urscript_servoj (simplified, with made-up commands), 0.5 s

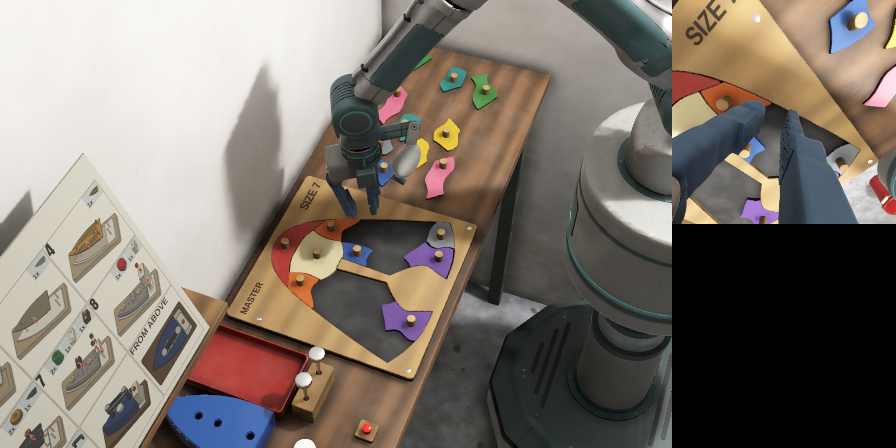R joints -25 39 107 -1 39 -96, 498 215 57, -6 -5 -100, -85 -53 8, 22. Torso joints 173. Camera 76 1197 1336, 28 -56 -78, -92 -39 -5
servoj([-0.4384, 0.6730, 1.8622, -0.0258, 0.6780, -1.6713])
rq_move(192)
set_torso([0.173])

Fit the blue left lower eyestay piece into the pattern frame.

servoj([-0.2663, 0.6382, 1.9340, -0.0028, 0.6316, -1.5402])
